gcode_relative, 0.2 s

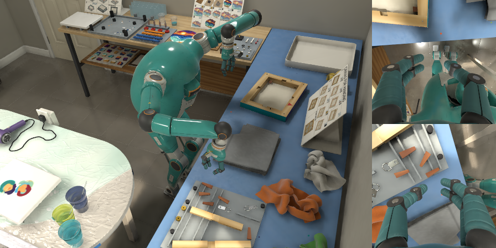R 496 -425 934, -18 -8 -98, -95 28 15, 26, tips 0 -22 146, 12 21 147, -12 21 147. L 293 138 1052, 0 1 -100, -1 -100 -1, 40, tips 0 29 146, 12 -28 147, -12 -28 147. Base. Camera 943 -1225 2027, -43 61 -67, 85 52 -7

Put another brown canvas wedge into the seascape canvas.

T1 G91 G1 X-5.8 Y-24.4 Z-12.0 A-0.4 B1.3 C-12.4 S26.0
T2 G91 G1 X0.0 Y0.0 Z0.0 A0.0 B0.0 C0.0 S40.4
